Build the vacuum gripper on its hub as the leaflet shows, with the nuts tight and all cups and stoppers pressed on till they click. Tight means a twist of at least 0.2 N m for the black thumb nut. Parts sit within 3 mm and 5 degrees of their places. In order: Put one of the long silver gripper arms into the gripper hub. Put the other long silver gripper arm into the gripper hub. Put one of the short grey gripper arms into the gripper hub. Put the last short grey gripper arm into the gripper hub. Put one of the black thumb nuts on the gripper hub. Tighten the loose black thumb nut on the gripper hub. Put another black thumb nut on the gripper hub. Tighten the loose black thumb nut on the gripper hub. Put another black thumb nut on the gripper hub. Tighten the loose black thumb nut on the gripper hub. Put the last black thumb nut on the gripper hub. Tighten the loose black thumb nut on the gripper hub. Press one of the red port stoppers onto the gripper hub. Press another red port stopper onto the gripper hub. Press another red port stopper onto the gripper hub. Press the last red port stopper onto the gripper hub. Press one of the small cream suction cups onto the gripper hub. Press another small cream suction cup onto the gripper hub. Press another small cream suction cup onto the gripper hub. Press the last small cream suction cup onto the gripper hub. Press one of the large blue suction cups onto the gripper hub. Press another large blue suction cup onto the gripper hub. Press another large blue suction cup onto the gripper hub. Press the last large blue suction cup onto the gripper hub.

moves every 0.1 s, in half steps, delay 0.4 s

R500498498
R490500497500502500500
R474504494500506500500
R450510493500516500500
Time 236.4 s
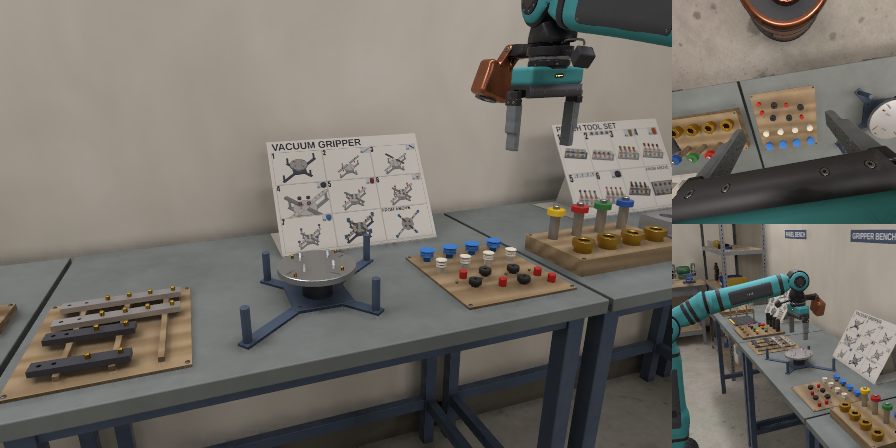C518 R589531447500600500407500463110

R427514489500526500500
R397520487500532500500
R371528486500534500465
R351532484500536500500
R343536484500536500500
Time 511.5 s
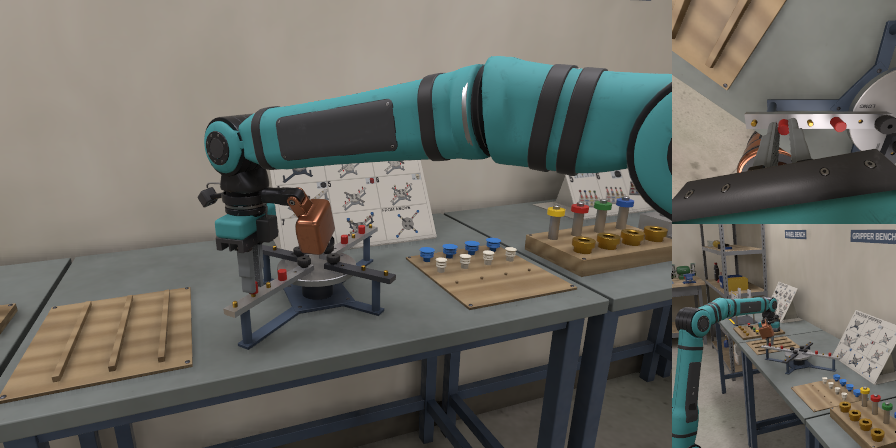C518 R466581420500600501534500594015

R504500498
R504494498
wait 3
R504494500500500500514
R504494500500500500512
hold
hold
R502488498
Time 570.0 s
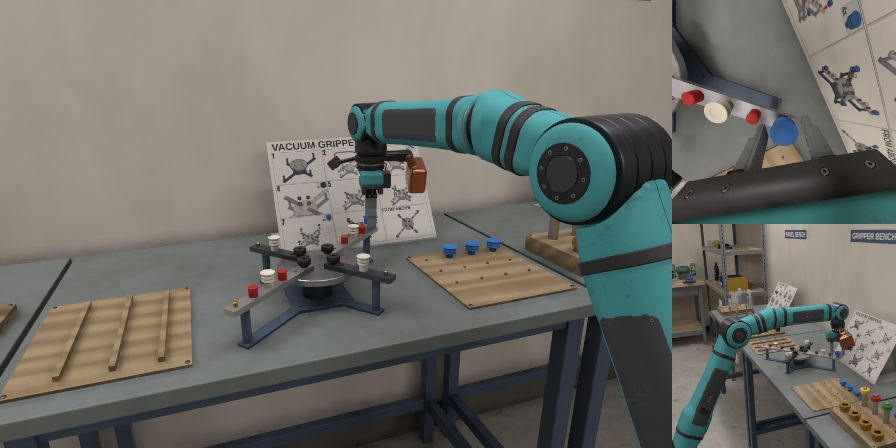C518 R520582505500600500500500600047

R528454496
R559468492500502500500
R595496490500504500500
R621524486500506500503
R637544485500506500500
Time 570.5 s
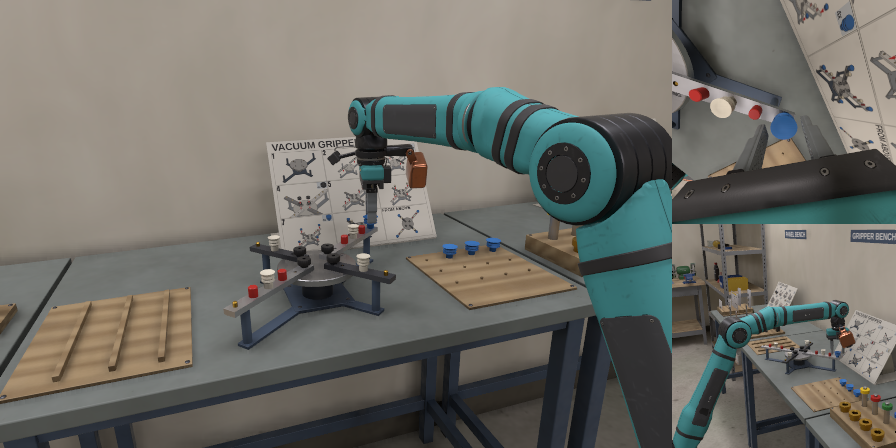C518 R521579505500600500500500600047

R639552483500506500500
R635554485500506500495
R623552486
R607548487500504498500
R583540489500504498500
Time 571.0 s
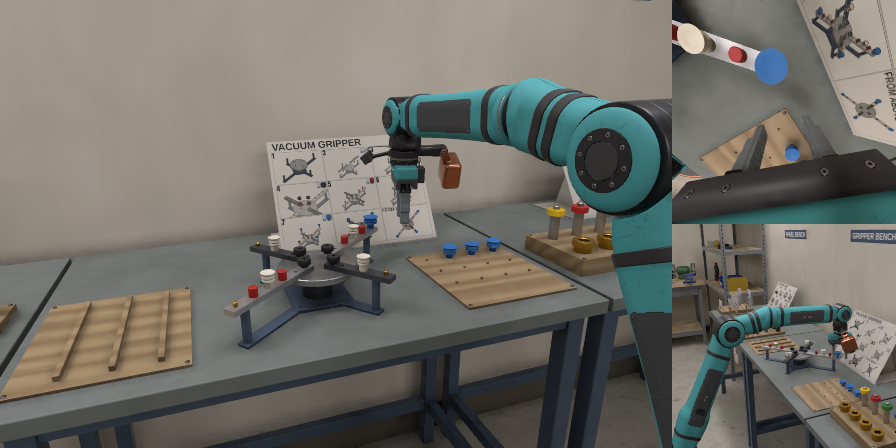C518 R542580504500600500503500600050

R553534491
R528524496
R512514497
hold
hold
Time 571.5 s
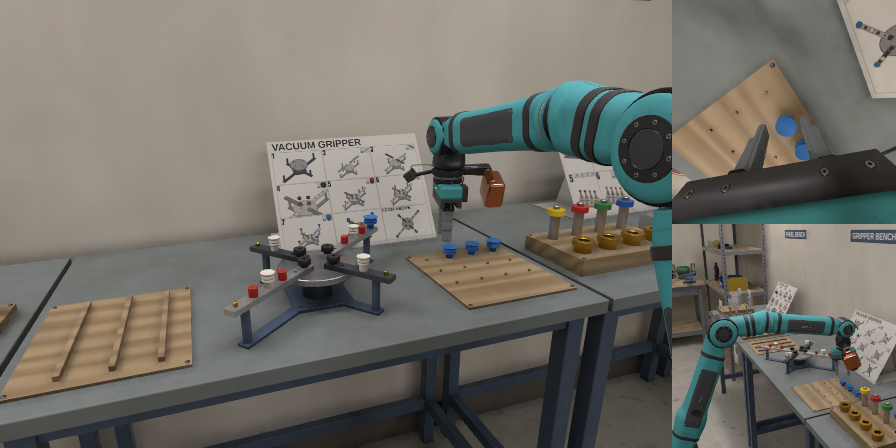C518 R563590502499600500506500600045

hold
hold
hold
hold
R496496498
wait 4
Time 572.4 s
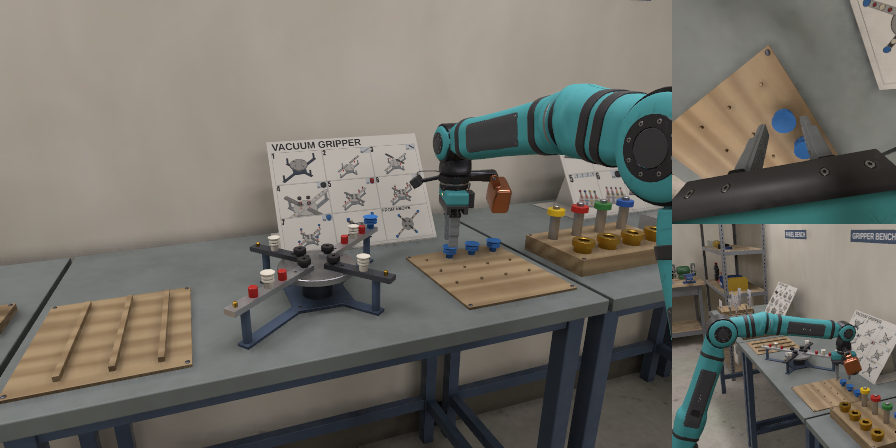C518 R567594502500600500506500600045

R500512498
R500524498
R500532498
R500530498502502500500
R500522498
R500514498
